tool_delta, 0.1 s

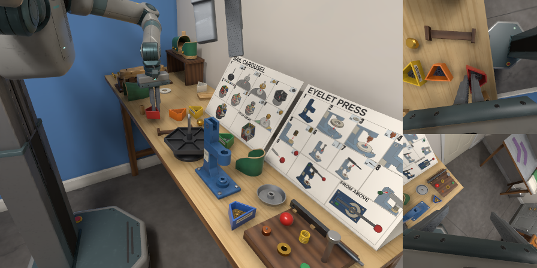R 33 82 395, 10 91 -41, -38 -34 -86, 128. L -201 522 1078, 0 100 1, -91 0 -42, 8. Base. Camera 574, 0 52 86, 100 -1 0

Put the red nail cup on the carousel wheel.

R500500500500500500500 L501499495500500500492 B500500500
